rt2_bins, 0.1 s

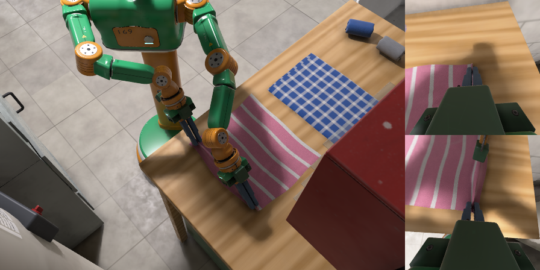R 393 194 918, 41 40 -82, 70 -71 0, 6. L 586 364 917, 49 48 -73, 69 -72 0, 2. Camera 919 276 1906, -48 -6 -87, -6 100 -3

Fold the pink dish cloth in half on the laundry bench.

0 129 127 131 129 127 128 255 130 126 131 129 127 126 255
